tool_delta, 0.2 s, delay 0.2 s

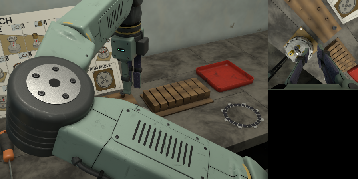R -21 401 605, 0 100 -1, 38 1 92, 26. Base. Camera 538, -1 57 82, 100 3 0

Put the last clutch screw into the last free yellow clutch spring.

R523532506499500466492 B500500500
